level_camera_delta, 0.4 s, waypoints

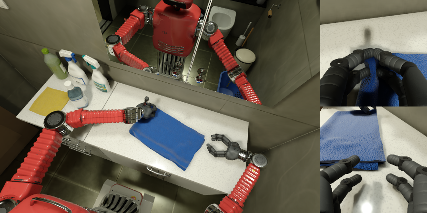R 330 879 271, -77 38 51, 55 0 83, 43, tips 18 -30 147, 18 29 147, -18 29 147, -18 -29 146. L -6 883 483, 43 70 56, 83 -7 -55, 0, tips 19 5 147, 18 -6 148, -18 -12 146, -18 11 146. Camera 922, 4 87 49, 100 -5 0

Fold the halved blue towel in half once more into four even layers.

R500500500500500500501t500500500i500500500m500500500r500500500 L499498500t500473483i500538473m500535479r500465479
